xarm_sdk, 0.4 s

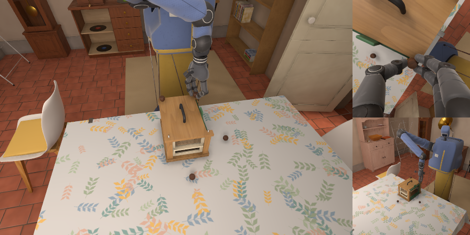R 599 -12 197, -1 -1 -100, -90 -43 1, 13, tips 0 -19 175, 15 17 177, -15 16 176. Base. Camera 1288 -224 785, -67 11 -73, 16 99 0
arm.set_servo_cartesian([599.0, -11.7, 196.8, 179.4, -0.1, -64.8])
arm.set_gripper_position(73)
arm.move_thumb(0.0, -18.9, 175.0)
arm.move_index(15.2, 17.3, 176.8)
arm.move_middle(-15.2, 15.9, 176.3)
base.move(0.0, 0.0, 0.0)

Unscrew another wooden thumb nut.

arm.set_servo_cartesian([597.0, -11.5, 198.3, 179.8, 0.1, -20.2])
arm.set_gripper_position(0)
arm.move_thumb(0.0, 4.6, 163.3)
arm.move_index(15.2, 0.0, 169.4)
arm.move_middle(-15.2, -1.3, 169.3)
base.move(0.0, 0.1, 0.0)
